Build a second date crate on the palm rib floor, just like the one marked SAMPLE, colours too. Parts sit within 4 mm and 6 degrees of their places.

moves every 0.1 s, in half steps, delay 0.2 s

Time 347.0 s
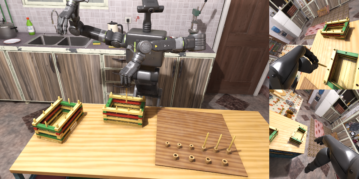C533 R400577541501600500461501408096t515488623i521606624m504606625r487607622l472604602e390589607 L488628464499600500578501562000t515463624i524449626m506449625r490459564l479461558e586579495

L409538573499532502500e424516499
L437580553
L467596531
L491580511
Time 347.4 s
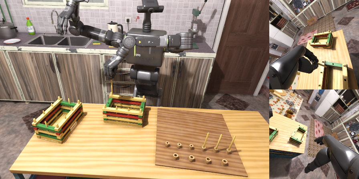C533 R400577542501600500461501408096t515488623i521606624m504606625r487607622l472604602e390589607 L466627482499600500591501542000t515463624i524449626m506449625r490459564l479461558e568579495

L501550503
L504522500
hold
hold
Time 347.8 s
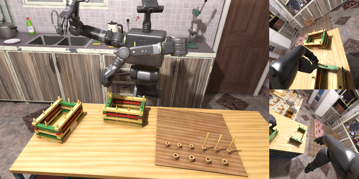C533 R401577541501600500461501408096t515488623i521606624m504606625r487607622l472604602e390589607 L461644485499600501591501540000t515463624i524449626m506449625r490459564l479461558e564585493

L502498501
L502500501
L500502500
L496504500497500501500
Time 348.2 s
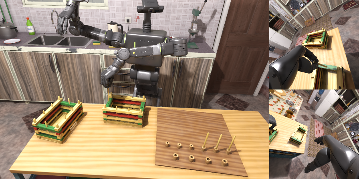C533 R401577541501600500461501408096t515488623i521606624m504606625r487607622l472604602e390589607 L461645485499600500591501540000t515463624i524449626m506449625r490459564l479461558e563586493

L497506501
L499506502498500499500
hold
hold
